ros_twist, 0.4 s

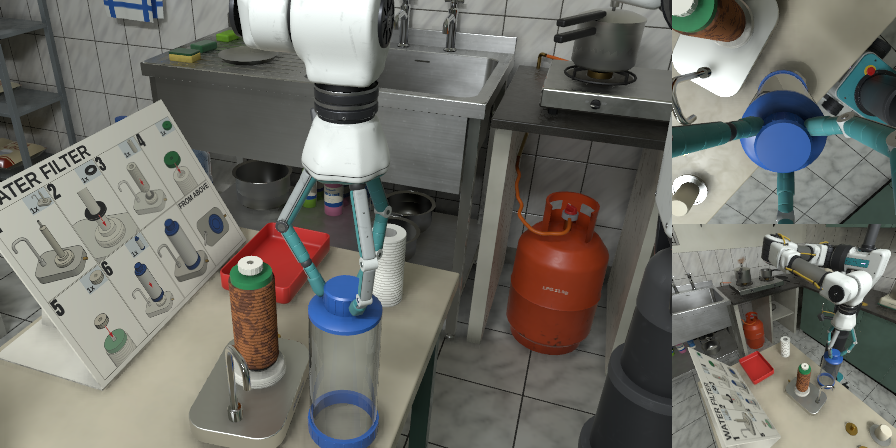R 379 149 219, 0 0 -100, -100 -9 0, 40, tips 0 -25 198, 21 13 199, -24 16 199. Camera 229 685 618, 25 -83 -49, -96 -29 0

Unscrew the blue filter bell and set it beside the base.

twist: {linear: {x: 0.001, y: 0.000, z: -0.009}, angular: {x: 0.00, y: 0.00, z: 0.00}}
gripper: {position: 0.037}
thumb: {thumb_x: 0.000, thumb_y: 0.000, thumb_z: 0.000}
index: {index_x: 0.000, index_y: 0.000, index_z: 0.000}
middle: {middle_x: 0.000, middle_y: 0.000, middle_z: 0.000}
